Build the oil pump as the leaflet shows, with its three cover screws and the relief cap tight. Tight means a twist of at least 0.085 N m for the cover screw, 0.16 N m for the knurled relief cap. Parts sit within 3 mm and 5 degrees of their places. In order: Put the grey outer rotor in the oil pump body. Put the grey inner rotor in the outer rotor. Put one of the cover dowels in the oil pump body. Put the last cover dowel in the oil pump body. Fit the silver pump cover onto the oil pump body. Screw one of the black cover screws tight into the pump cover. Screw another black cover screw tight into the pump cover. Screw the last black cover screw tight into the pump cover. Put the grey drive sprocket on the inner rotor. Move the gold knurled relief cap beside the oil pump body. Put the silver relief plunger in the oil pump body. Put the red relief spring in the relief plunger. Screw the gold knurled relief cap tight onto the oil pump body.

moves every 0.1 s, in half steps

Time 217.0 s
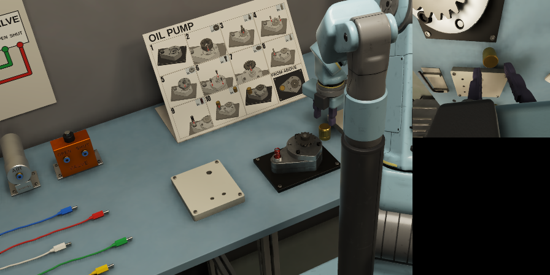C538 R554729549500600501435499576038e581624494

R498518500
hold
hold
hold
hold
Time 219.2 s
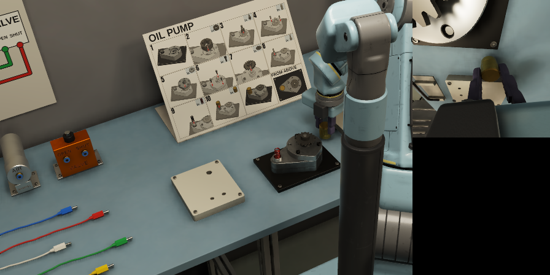C538 R554735549500600501435500576029e580627498

R500434500
R500416500
R498408500500498500500
R493412495500494500500
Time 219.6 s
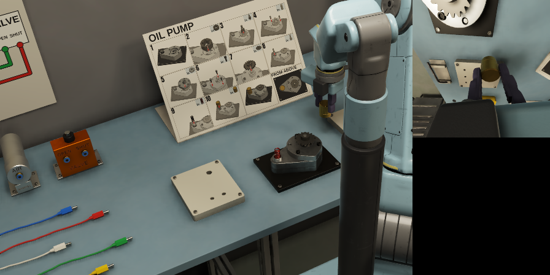C538 R554718549501600501435500576029e580620488

R474436478500476500500
R449458457500456500500e489482461
R427480436498436500500
R414494428500424500500
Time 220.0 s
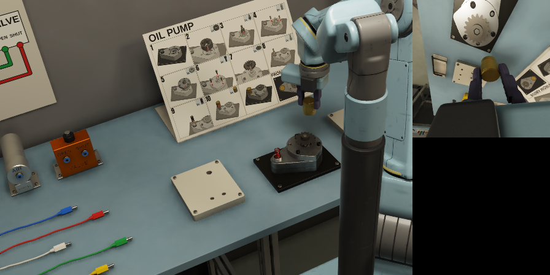C538 R541708539501600501411500545029e577616479

R409498423500420500500
R413504426500424500500
R434524442500442500500
R455540460500460500500
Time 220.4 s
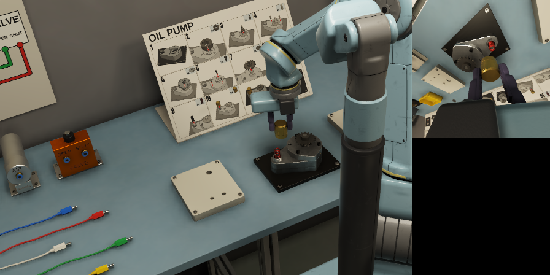C538 R524711524501600502400501496029e572614476

R477542481498478502500
R493534495
R500518500
hold
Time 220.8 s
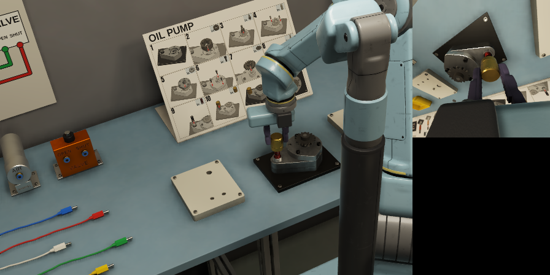C538 R522717523500600501401500490029e571617481

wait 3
R500502500
R500506500
R500510500
R500512500
